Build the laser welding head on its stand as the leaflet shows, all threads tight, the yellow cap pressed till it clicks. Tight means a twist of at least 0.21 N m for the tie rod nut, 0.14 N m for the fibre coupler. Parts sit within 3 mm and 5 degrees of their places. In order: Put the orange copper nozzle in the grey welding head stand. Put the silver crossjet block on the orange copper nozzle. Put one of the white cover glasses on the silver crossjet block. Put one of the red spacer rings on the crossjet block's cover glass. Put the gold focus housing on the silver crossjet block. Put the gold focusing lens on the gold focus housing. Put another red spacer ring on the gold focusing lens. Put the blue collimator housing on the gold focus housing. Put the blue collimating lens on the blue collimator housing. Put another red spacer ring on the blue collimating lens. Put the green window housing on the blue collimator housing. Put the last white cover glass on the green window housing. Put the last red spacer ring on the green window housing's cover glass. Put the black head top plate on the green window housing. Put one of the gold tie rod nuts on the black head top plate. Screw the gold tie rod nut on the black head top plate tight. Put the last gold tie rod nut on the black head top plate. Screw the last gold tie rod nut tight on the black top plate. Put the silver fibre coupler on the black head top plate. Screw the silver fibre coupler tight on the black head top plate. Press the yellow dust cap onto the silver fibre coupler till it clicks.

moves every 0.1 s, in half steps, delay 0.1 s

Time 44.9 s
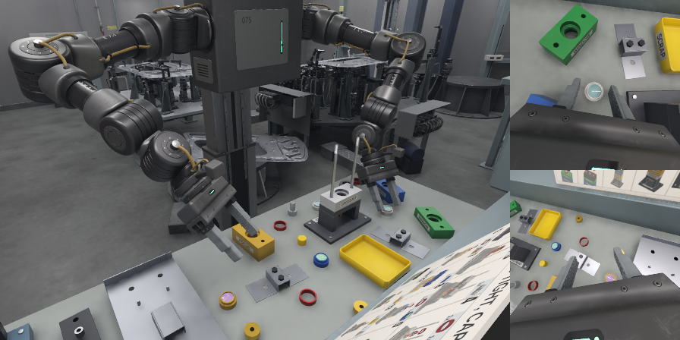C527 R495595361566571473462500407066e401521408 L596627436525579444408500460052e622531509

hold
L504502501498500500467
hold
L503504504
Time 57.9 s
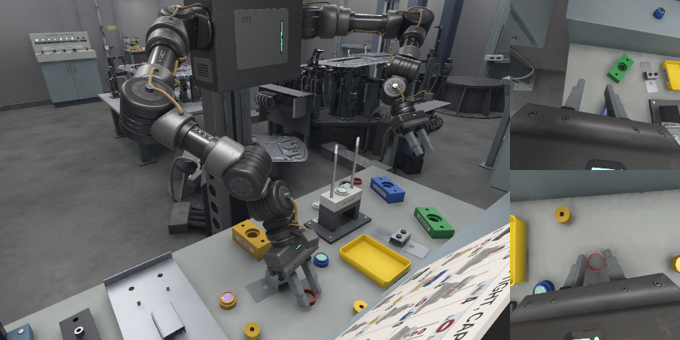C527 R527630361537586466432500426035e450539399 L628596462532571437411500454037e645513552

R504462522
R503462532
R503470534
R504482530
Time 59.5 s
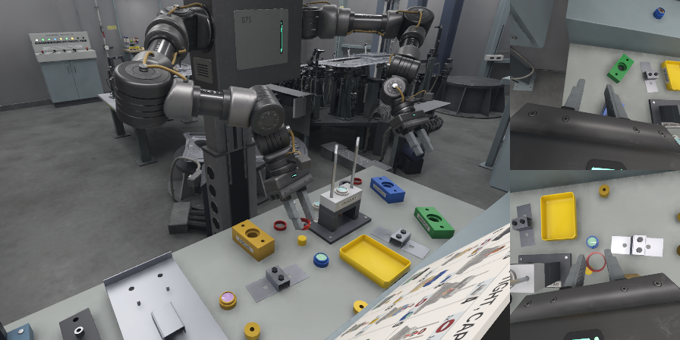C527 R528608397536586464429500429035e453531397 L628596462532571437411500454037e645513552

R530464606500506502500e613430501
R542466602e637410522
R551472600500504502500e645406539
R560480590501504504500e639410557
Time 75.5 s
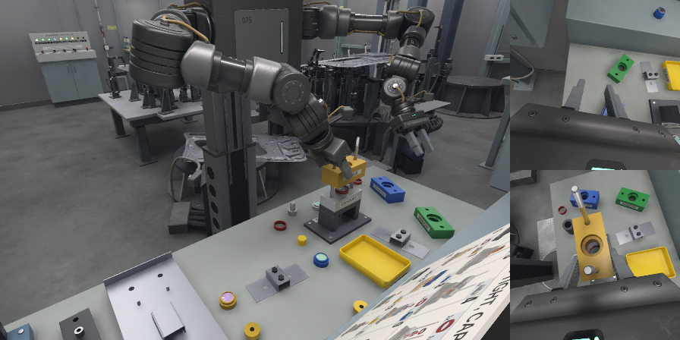C527 R553592424550579535558499419052e462514395 L628596462532571437411500454037e645513552

R496532501
R496518501
R496510501
hold
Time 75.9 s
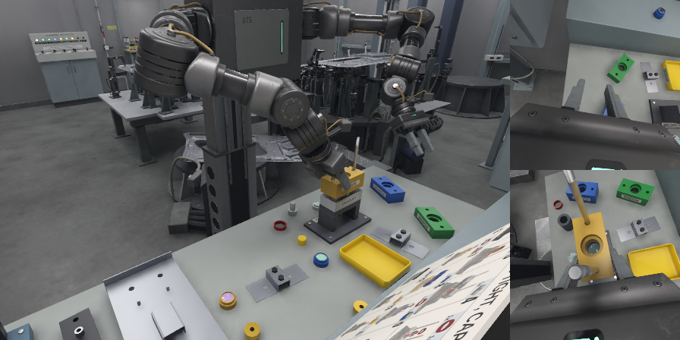C527 R553598424550579534558498419052e463518396 L628596462532571437411500454037e645513552

R496502501500500500500
hold
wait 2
R498506500500500502500
R500512500501500504500
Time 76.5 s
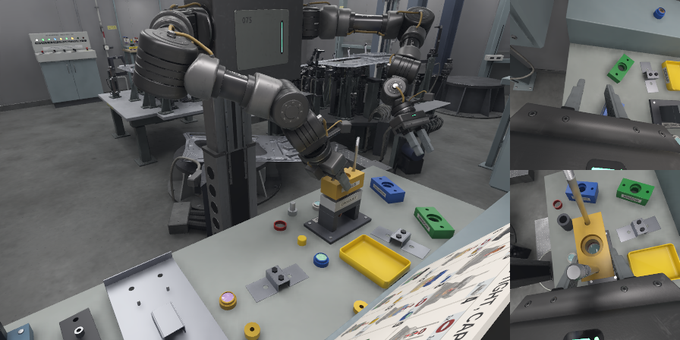C527 R553599424551579534558498419052e463518396 L628596462532571437411500454037e645513552

R502514500501500504500
R502508500501500504500
hold
hold
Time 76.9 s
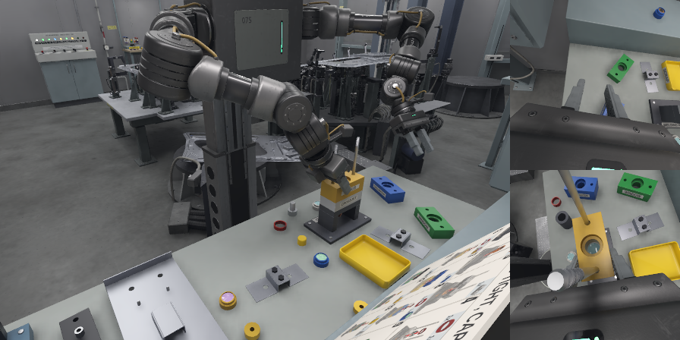C527 R553601423548580535558500419052e465519396 L628596462532571437411500454037e645513552

R500506502498500502514
hold
hold
R502504502
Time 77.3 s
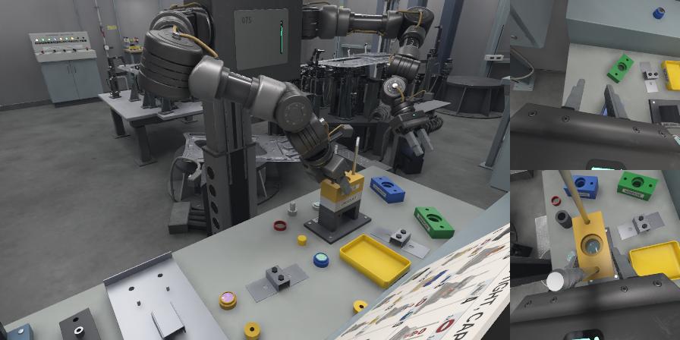C527 R553601423548581534558500419065e465519396 L628596462532571437411500454037e645513552

hold
hold
hold
R491482494
R480464484500500500486
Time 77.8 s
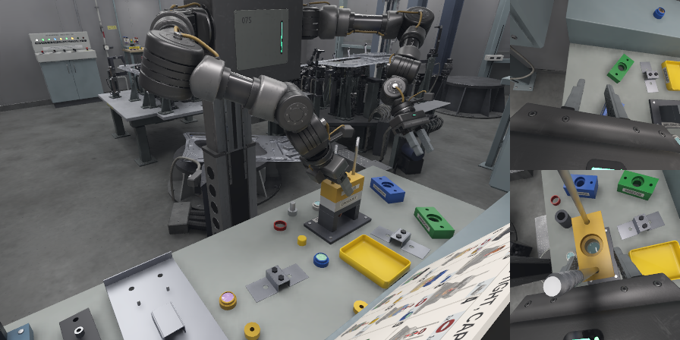C527 R553601423548581534558500419066e465518396 L628596462532571437411500454037e645513552

R468458476500504500500
R461468471500508500500
R456488464500514502500
R452510457500522502500
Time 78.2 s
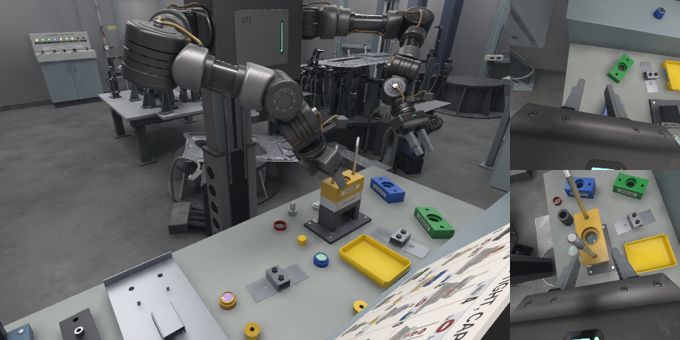C527 R547594418549581533556500417052e458514395 L628596462532571437411500454037e645513552

R441528445499532504500
R436536436499536504500
R431538435498538502500e408514509
R429538433498538502500
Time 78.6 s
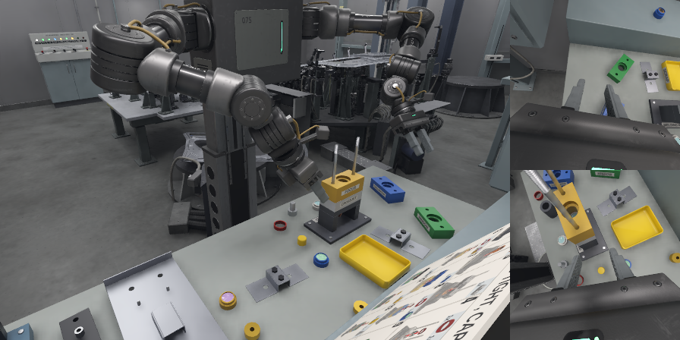C527 R535598407553582522537501407052e444516395 L628596462532571437411500454037e645513552

R431536435499538504500
R431536433499538504500
R430536431499538504500
R428536429499538504500
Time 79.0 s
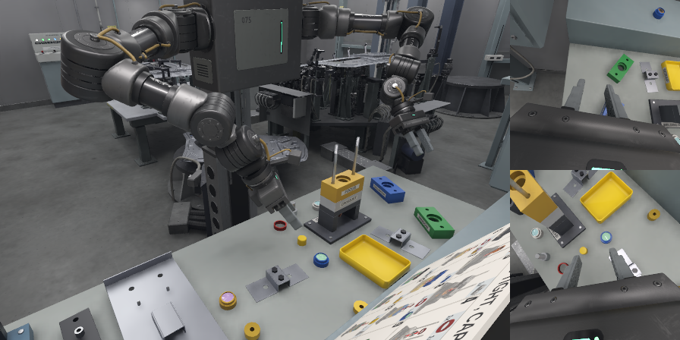C527 R520605392555583506510501401052e429518397 L628596462532571437411500454037e645513552

R427536434499538504500
R428536437501538504500
R428536437501538504500
R430534437501538504500e462510516
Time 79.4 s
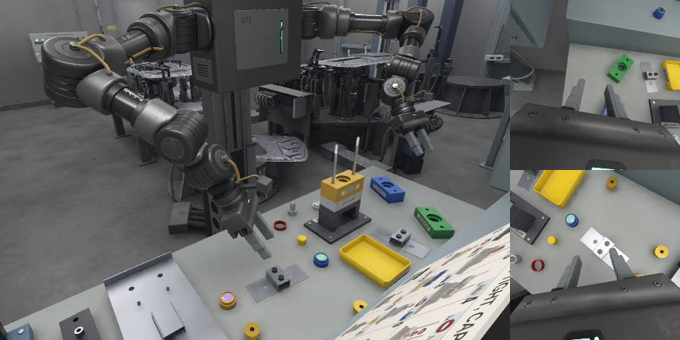C527 R504613377552585491482501402052e419521400 L628596462532571437411500454037e645513552

R432534439501538504500e472506512
R440532445501534504500
R453524459498526502500
R468516472498518502500
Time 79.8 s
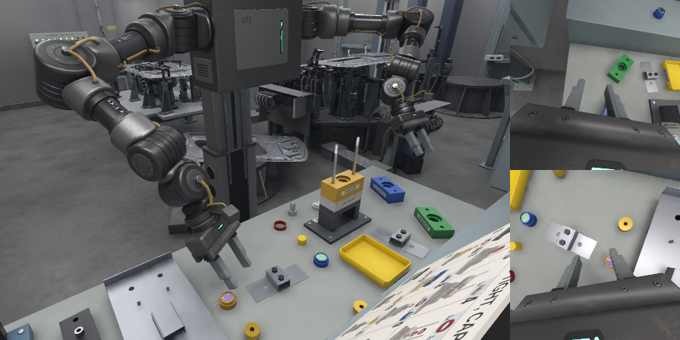C527 R490620364546586479457501410052e414523402 L628596462532571437411500454037e645513552

R483508487
R495502497500504500500
hold
R502500502
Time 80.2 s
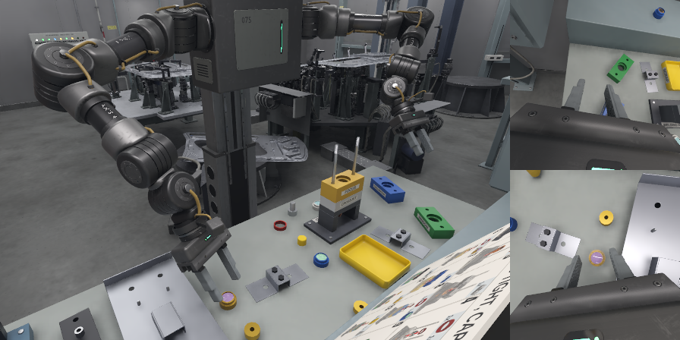C527 R485622360543587475450500414052e412524403 L628596462532571437411500454037e645513552

hold
hold
R506512501
R510524498500500502500
R508530498
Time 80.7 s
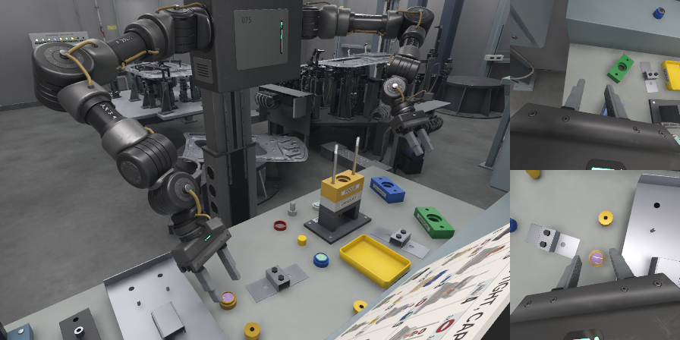C527 R485623359543586475449500414052e413524403 L628596462532571437411500454037e645513552

R506526499
R502516502
R501508504
hold
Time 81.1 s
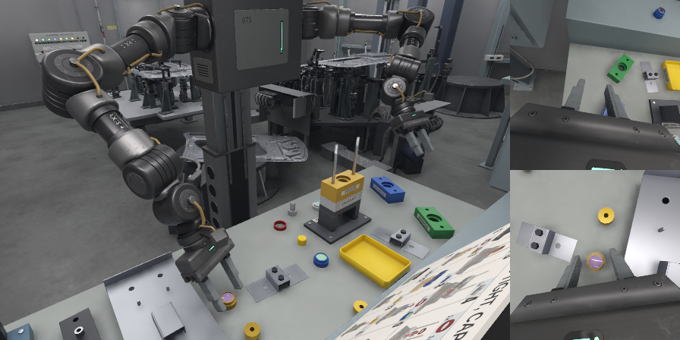C527 R486628359543587475449500414052e416527402 L628596462532571437411500454037e645513552

hold
R502500502500500500467
hold
hold
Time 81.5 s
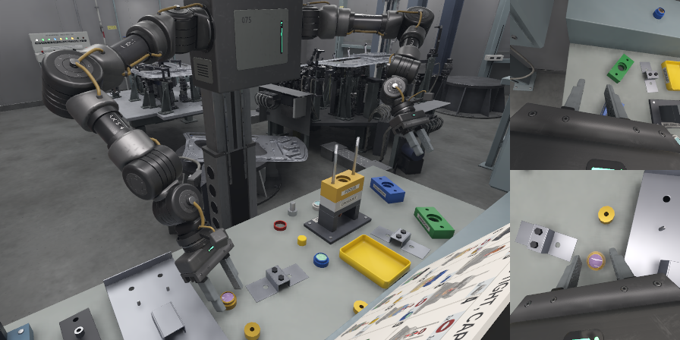C527 R486628359543587475449500414052e416527402 L628596462532571437411500454037e645513552

hold
hold
hold
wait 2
R503484505
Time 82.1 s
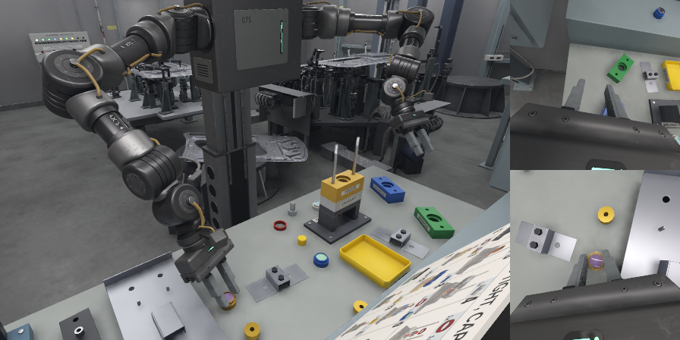C527 R486628359543587475449500414028e416527402 L628596462532571437411500454037e645513552

R504468511
R509462525500502500500
R518466537500504500500
R520476539
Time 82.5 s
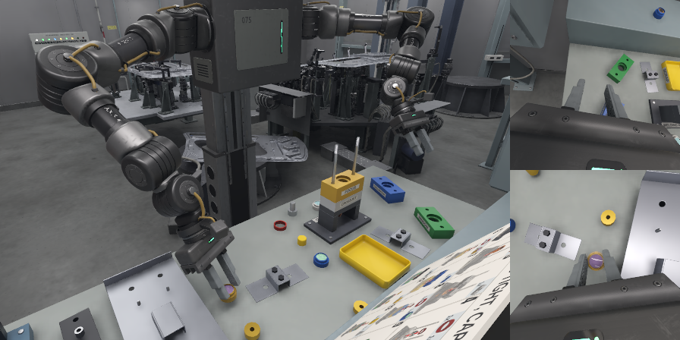C527 R486623361543587475449500414028e413524403 L628596462532571437411500454037e645513552

R517486531500502500500
R510494518500502500500
hold
hold
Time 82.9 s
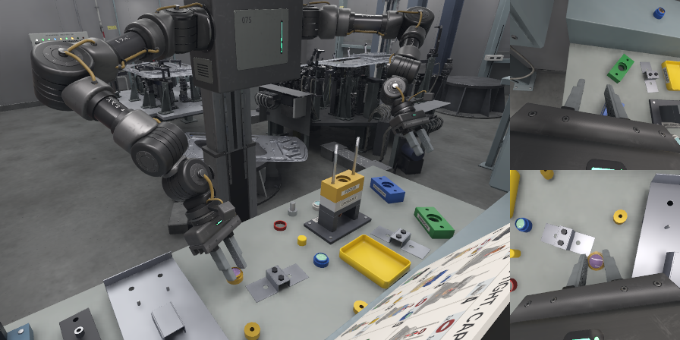C527 R489619367542587474447500415028e412523403 L628596462532571437411500454037e645513552

R508494519500502500500
R516488539500504500500
R530480563500506500500
R537474578500506500500
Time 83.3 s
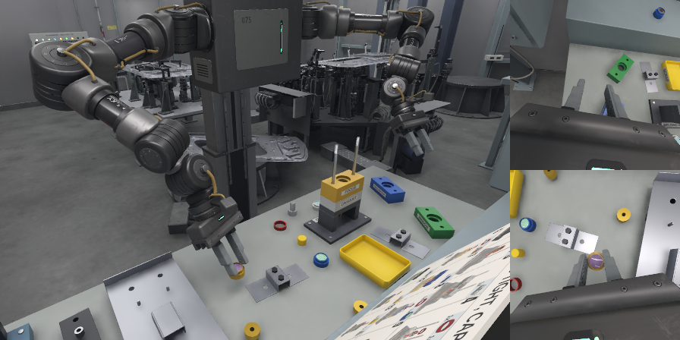C527 R491618371542587473446500416028e412523403 L628596462532571437411500454037e645513552

R543468589500508502500e509492494
R546466593502508502500e520490490
R551466596502508502500e536494486
R553468595500510502500e551496479
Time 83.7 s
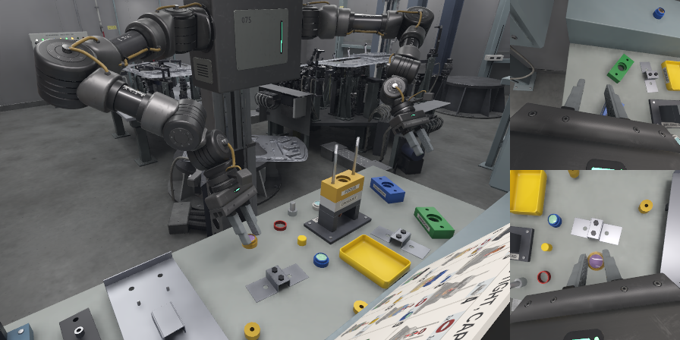C527 R499610390540587471441500419028e420521400 L628596462532571437411500454037e645513552

R558466594500510502500e579490475
R562466591502510502500e605480476
R567464588502510502500
R571466585500510502500
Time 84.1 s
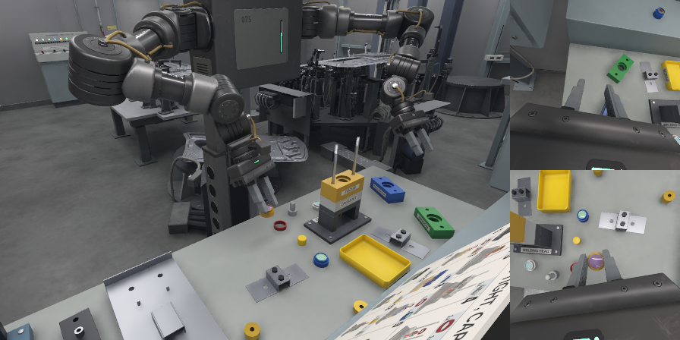C527 R511603409539587469435501424028e447517395 L628596462533571437411500454037e645513552

R578464578498510502500e674444511
R580464571498510502500e677412537
R581462567500510502500e660402554
R582462562500510502500e630412567
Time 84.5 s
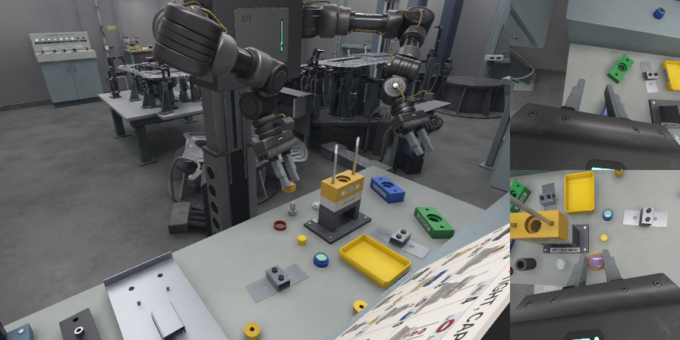C527 R524596422537586466431501427028e480506399 L628596462532571437411500454037e645513552

R583464554500508502500e595426566
R582470542500508502500
R574480519500506502500
R564492495500504500500
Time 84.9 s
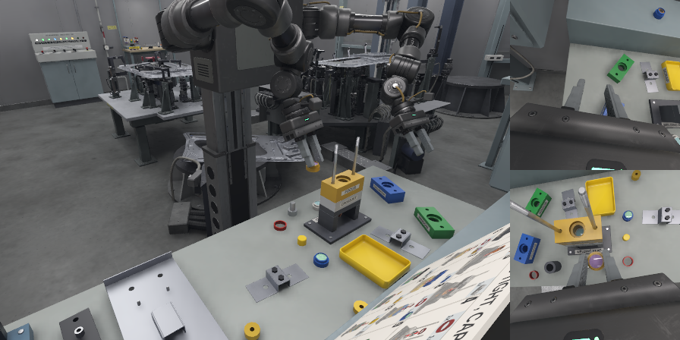C527 R543588434533587464426500433028e509489418 L628596462532571437411500454037e645513552

R559504469
R554512456
R542518457e457536460
R532518467
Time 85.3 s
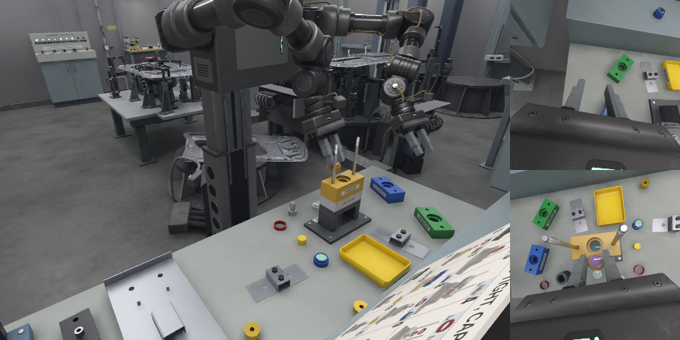C527 R554588429532587463425500434028e508491416 L628596462532571437411500454037e645513552

R519512482
hold
hold
hold
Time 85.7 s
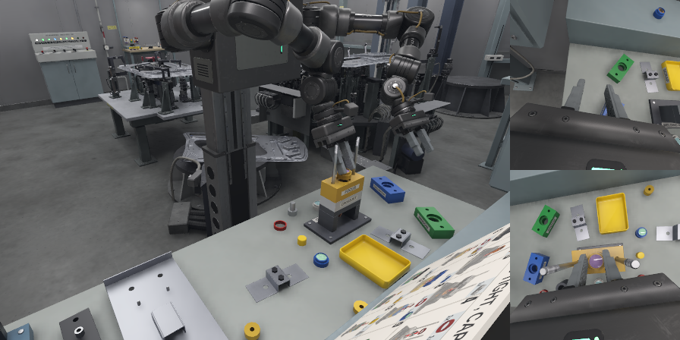C527 R558590424533587463425500433028e506495414 L628596462532571437411500454037e645513552

hold
hold
R502506502
R502510502
R502514502
